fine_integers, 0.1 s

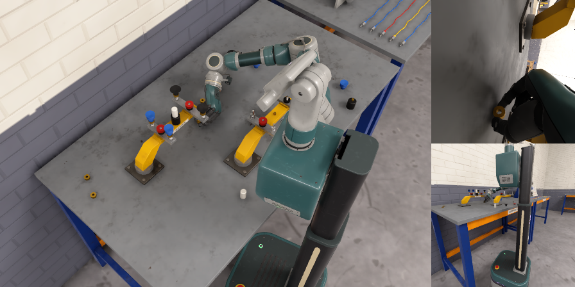R 463 -206 873, 42 67 -61, -86 52 -2, 5, tips 15 32 124, 16 61 125, 6 43 72, -10 40 64, -21 40 58. Base. Camera -67 661 2155, 27 -51 -82, -89 -45 -2
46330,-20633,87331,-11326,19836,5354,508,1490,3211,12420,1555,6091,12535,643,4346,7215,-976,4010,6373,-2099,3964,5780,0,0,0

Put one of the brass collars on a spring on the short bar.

46326,-20635,87336,-11325,19834,5354,0,1589,4256,12174,1662,5150,12274,643,4346,6922,-976,4010,6078,-2046,3997,5619,-12,2,-1
